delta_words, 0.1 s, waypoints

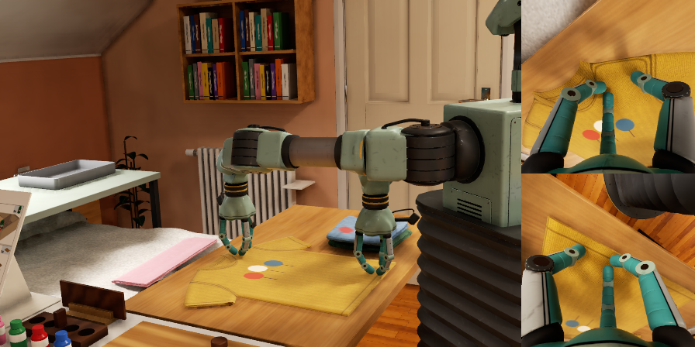R 246 537 1390, 0 100 0, -49 0 -87, 30, tips 0 -45 146, 10 6 146, -10 6 147. L -83 537 1572, 0 100 0, 49 0 87, 30, tips 0 45 147, 10 -6 147, -10 -6 147. Base. Camera 558, -1 21 98, 100 5 0

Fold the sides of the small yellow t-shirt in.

R down 5 tipaway 0 open 1t500500501i500500500m500500500 L down 4 tipaway 0 open 1t500499499i499500500m501500500 B500499500
